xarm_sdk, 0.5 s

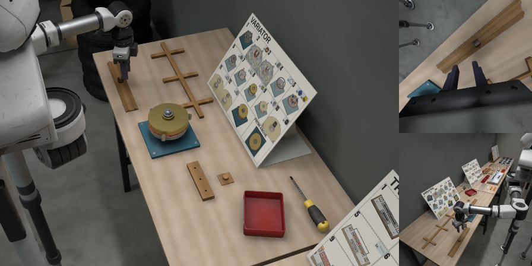R 505 468 927, 0 0 -100, 43 90 0, 32. Base. Camera 248 -831 1982, 26 64 -72, 93 -36 3
arm.set_servo_cartesian([504.6, 467.7, 926.6, -179.8, 0.3, 154.7])
arm.set_gripper_position(245)
base.move(0.0, 0.0, 0.0)

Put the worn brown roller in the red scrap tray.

arm.set_servo_cartesian([492.2, 515.5, 909.2, -180.1, -0.2, 179.2])
